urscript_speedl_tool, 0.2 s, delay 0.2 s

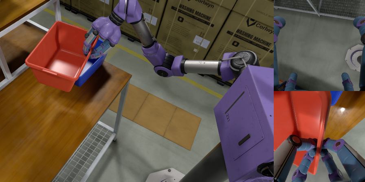R -81 743 750, -51 81 -28, 64 14 -75, 4, tips 0 -14 176, 8 2 177, -3 10 179, -12 -4 176. L 247 646 59, -46 87 -16, -46 -8 88, 195, tips 0 110 179, 110 0 179, 0 -110 179, -110 0 179. Camera 1075, 13 79 60, 99 -17 0

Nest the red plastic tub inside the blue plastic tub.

speedl(in_tool([0.168, -0.152, -0.090, 0.22, 0.07, 0.36]), a=5) # right
rq_move(255) # right
set_thumb([0.000, -0.005, 0.005]) # right
set_index([0.000, 0.000, 0.000]) # right
set_middle([0.000, 0.000, 0.000]) # right
set_ring([0.000, 0.006, 0.000]) # right
speedl(in_tool([0.000, 0.000, 0.000, 0.00, 0.00, 0.00]), a=5) # left
rq_move(0) # left
set_thumb([0.000, 0.000, 0.000]) # left
set_index([0.000, 0.000, 0.000]) # left
set_middle([0.000, 0.000, 0.000]) # left
set_ring([0.000, 0.000, 0.000]) # left
